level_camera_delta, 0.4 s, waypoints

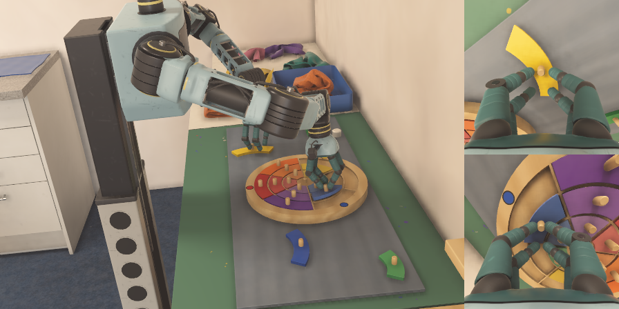R 181 747 1267, 9 98 -15, -91 14 39, 9, tips 19 -13 131, 19 12 131, -19 10 130, -19 -10 130. L 3 773 1594, 0 100 0, 47 0 88, 20, tips 19 18 131, 19 -18 131, -19 -18 131, -19 18 131. Base. Camera 812, -5 45 89, 99 10 0

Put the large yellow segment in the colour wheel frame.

R498502503511500507491t500505499i500492497m500496498r500504498 L501502500500500500490t500496500i500505500m500505499r500495500 B500500500
